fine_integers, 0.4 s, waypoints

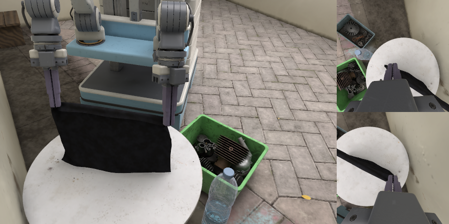R 846 -4 542, 36 12 -93, 42 -91 5, 2. L 843 306 544, 37 8 -93, 63 -75 19, 2. Camera 1322 392 960, -77 -14 -62, -21 98 4
84635,-430,54197,-29757,-6687,-5933,199,84296,30618,54383,28288,10767,5864,236

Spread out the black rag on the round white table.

87240,-458,59152,-29711,-7273,-6299,119,87249,30654,59305,28141,10732,6189,0
